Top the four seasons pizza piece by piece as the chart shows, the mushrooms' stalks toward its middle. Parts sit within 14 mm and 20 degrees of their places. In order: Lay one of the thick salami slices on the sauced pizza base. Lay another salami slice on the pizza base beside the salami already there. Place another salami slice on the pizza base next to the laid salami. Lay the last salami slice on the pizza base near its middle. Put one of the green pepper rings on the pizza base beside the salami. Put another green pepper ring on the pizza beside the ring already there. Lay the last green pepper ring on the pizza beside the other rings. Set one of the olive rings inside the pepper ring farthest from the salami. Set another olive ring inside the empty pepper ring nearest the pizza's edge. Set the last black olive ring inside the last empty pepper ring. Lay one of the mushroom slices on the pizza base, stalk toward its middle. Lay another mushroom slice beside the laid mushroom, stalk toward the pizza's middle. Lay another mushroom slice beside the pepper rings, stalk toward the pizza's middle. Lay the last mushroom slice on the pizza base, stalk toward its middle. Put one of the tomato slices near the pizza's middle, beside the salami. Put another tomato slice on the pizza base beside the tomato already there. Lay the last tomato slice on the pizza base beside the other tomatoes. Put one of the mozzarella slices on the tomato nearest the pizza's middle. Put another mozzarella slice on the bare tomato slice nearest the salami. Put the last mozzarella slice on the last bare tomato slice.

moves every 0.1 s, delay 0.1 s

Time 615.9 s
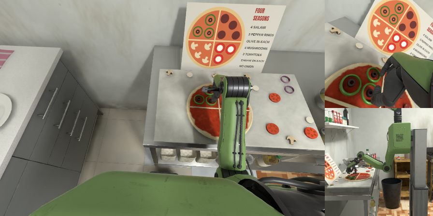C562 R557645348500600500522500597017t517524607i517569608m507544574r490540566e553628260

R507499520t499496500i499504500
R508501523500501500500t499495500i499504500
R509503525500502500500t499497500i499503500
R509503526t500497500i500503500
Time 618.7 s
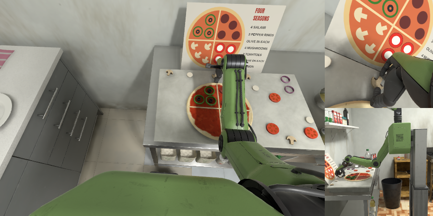C562 R567654379500600500528500596019t517522607i517567608m507544574r490540566e556617283

R500501499t500503499i500498499
Rt500506499i500498498m500500497r500500497
R500502499
Ri501495498m500500497r500500497
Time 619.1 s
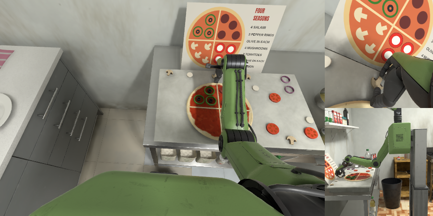C562 R567654379500600500528500596018t517522607i517567608m507544573r490540565e556618283

Rm500500497r500500497
Rm500500497
Rm500500497r500500497
R500499500
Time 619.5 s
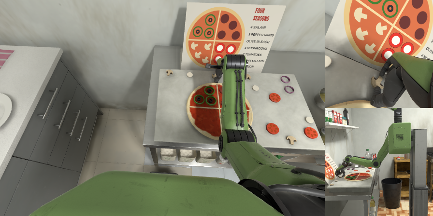C562 R567654379500600500528500596018t517523607i517568608m507544569r490541561e556618283

R500496500m500500497r500501498
R501492500
R500490498
R499490495m500501499r500501499
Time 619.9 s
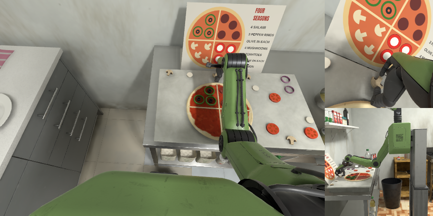C562 R568652378500600500528500596018t517523607i517568608m507544566r490541559e556617282

R498490491500501500500t500501499i500496499m500501500r500501500
R498491488m500500501r500500501
R497493486m500499502
R497494484r500499502
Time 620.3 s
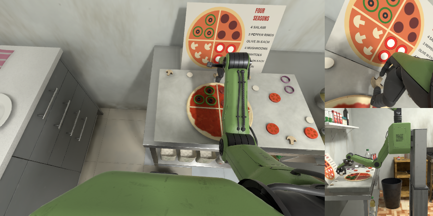C562 R567648373500600501528500596018t517523607i517568608m507544566r490542559e556620279

R497495481
R496496479
R495497477
R495498475
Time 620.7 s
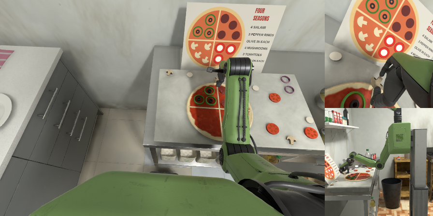C562 R565646364500600501529499596018t517523607i517568608m507543567r490541560e556623272

R496499474499501500500
R495499472
R493499470500500500500
R493499468500499500500
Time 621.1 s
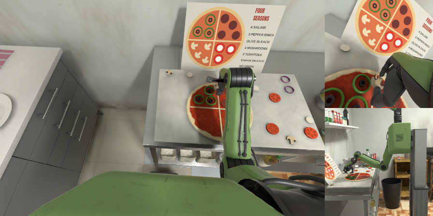C562 R563645352500600501529499596018t517523607i517568608m507543567r490541560e556627261

R493499466500498499500
R493499466499498499500t500502499i501495498m500500501
R493499467499498499500r500500499
R493500469500497499500t500503499i501494498m500501499
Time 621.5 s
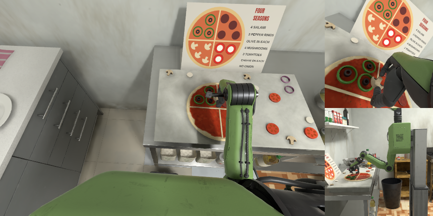C562 R560645338501600500527499596018t517523607i517568608m507543567r490541560e556630251

R493500471500497499500t500502499i501495498r500501498
R494500472499497498500
R495501474499496498500i501496498r499500500
R495502476500496498500t500501498m500499501
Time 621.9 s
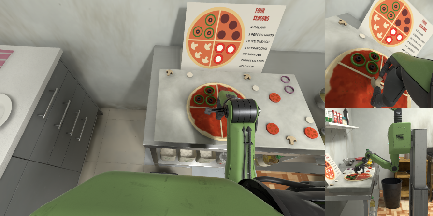C562 R557645324504600500521499598018t517523607i517568608m507544566r490542558e556631235

R495502477500497499500r500499502
R496502479499497499500
R496503481499497499500
R497504483500497499500
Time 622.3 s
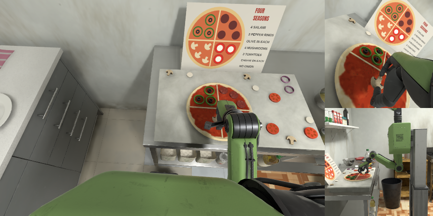C562 R556646315506600500516499599018t517523606i517568608m507543567r490541560e555630225

R497504485500497499500
R498505488500497499500
R498507491
R498507494499498500500
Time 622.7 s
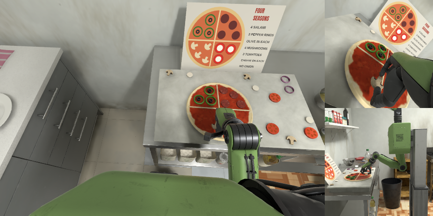C562 R555648309508600501513498599018t517523606i517568608m507543567r490541560e555629217

R498508497
R499507499
R500506499
R500504500
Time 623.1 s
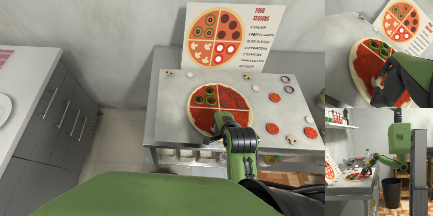C562 R554651308508600500511499599018t517523606i517568608m507543567r490541560e554628216

hold
R500500500
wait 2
R500499500t500501500i500498499
R500498500500499499500t501500500i500499500
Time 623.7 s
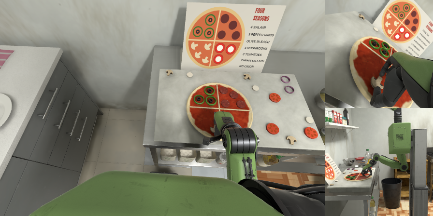C562 R554651308508600500511499599018t517523606i517568608m507543567r490541560e554628215

R499495500t500498500i500502500
R499493500500500500500t500497500i500503500
R499495500t499496500i500505500
Rt499499500i499505500m500500503r500499503
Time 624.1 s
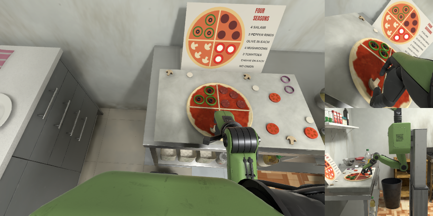C562 R554649308508600500511499599021t517520607i517570608m507543567r490541560e554628216

Rm500500505r500499504
Rm500500506r500500504
R500499500r500500503
R500495500e501494499
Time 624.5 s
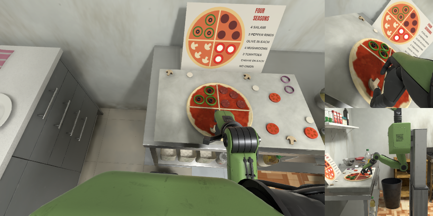C562 R554649308508600500511499599024t516520607i516574608m507543573r490540564e554628216

R500487500e501487499
R500482500e500482499
R500483500e500482499
R500489500e500488499
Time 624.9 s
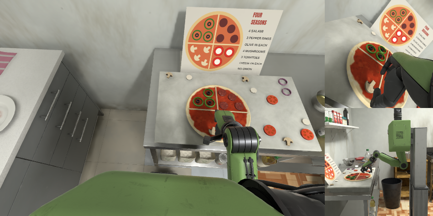C562 R554649308508600500511499599024t516520607i516574608m507543574r490540566e554628216

hold
hold
hold
hold
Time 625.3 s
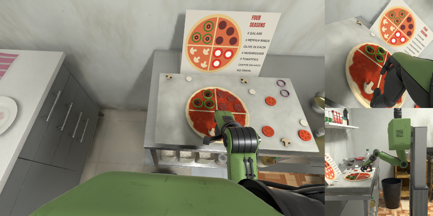C562 R554649308508600500511499599024t516520607i516574608m507543574r490540566e554628216

R501496500502506504500
R503492499503512507500t500499500
R507492499503515508500
R511493499502515507500t500498500i500502500
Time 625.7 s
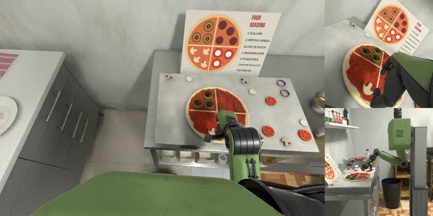C562 R555647308501600503523497597024t516519607i516574608m507543574r490540566e556628215

R514495498502514505500
R516497497502512503500t500498500i500502499
R518498497501511502500
R520498497500510500500
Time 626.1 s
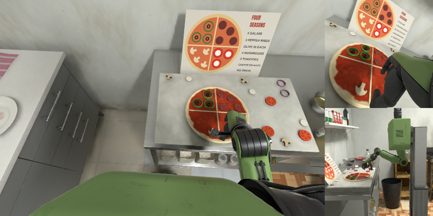C562 R562645307495600506544497590028t516517607i516576607m507543574r490540566e568624214

R522498497500508499500
R524498496500507498500
R525499495500507497500
R527500495499506496500
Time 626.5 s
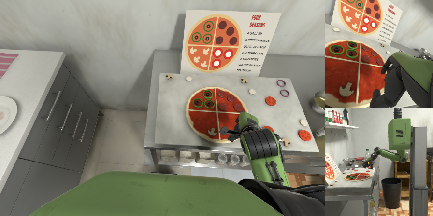C562 R571644305497600507553496585028t516517607i516576607m507543574r490540566e578620213

R529501497499506495500
R530502498499506495500
R533503496499505494500
R535503495499504493500
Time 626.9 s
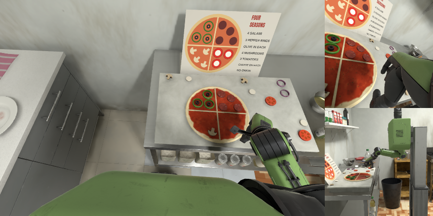C562 R584645304505600505560493579028t516517607i516576607m507543574r490540566e592611212

R536503494499504493500
R536503494498504493500
R534503495498502493500
R532503497499501494500
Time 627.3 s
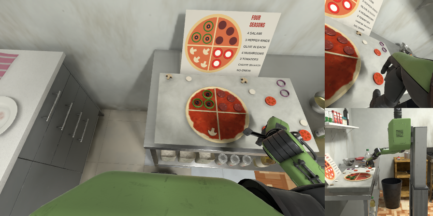C562 R600647301515599502564488576028t516517607i516576607m507543574r490540566e606597213

R531504496498500494500
R530504496498499495500
R528505496498498496500
R526506497498497496500
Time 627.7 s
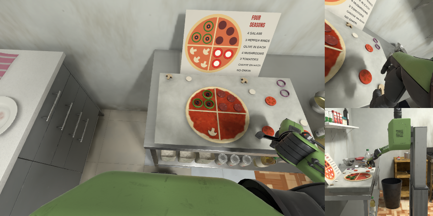C562 R614649299523597500562485577028t516517607i516576607m507543574r490540566e617582215

R523507498498496498500
R520509498497494499500
R517510498497493501500
R514511498497493503500
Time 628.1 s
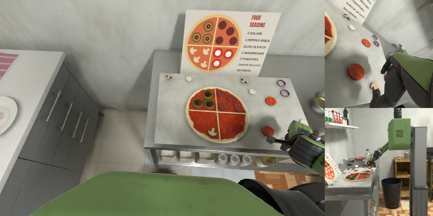C562 R625653298525597498554487583028t516517607i516576607m507543574r490540566e624566223

R510513499498493505500
R508514500499493506500
R506513500499493508500
R504511500500494509500
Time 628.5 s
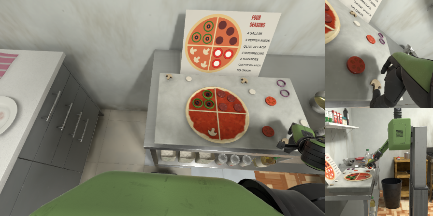C562 R628658297518598498547493588028t516517607i516576607m507543574r490540566e625561225

R503510500500495509500
R502508500501496509500
R501506499501497508500
R501504498501498506500
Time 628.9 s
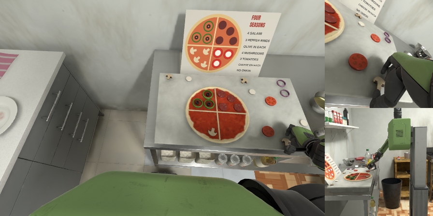C562 R629663297503600500540499592028t516517607i516576607m507543574r490540566e626559228

R501502499
R500500500500500501500
hold
hold
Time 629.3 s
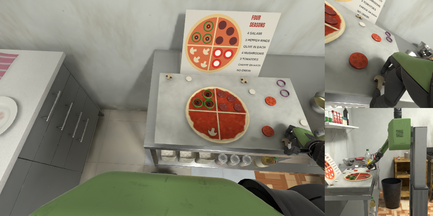C562 R629663297500600500539500592028t516517607i516576607m507543574r490540566e626559228

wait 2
Rt500505500i500495501
hold
Ri500495500
Rt501503500i501495500
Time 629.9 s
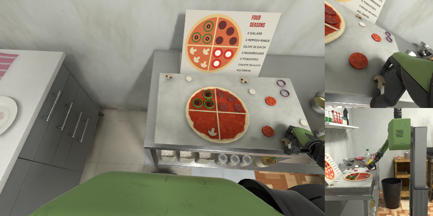C562 R629663297500600500540500592022t516521607i517572608m507543574r490540566e626559228

Ri501495500
Ri501495500
Rt500499499i500499499
Rt499501499i500498498m500500497r500500497
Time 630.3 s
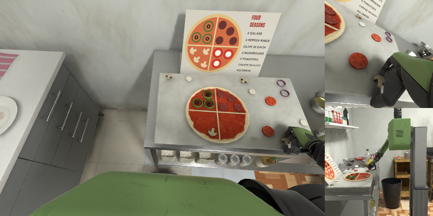C562 R629663297500600500540500592019t517521607i517568608m507543574r490540566e626558228

hold
Rt500505499i501495499m500500497r500500497
Rm500500497r500500497
Rm500500497
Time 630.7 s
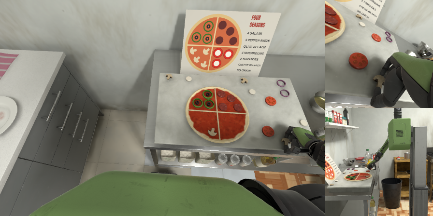C562 R629663297500600500540500592018t516523606i517568608m507543570r490540562e626558228

Rt500503499m500500497r500500497
R500497502499501497500m500500497r500501497
R500494503498503494500m500500497
R498491503498504492500
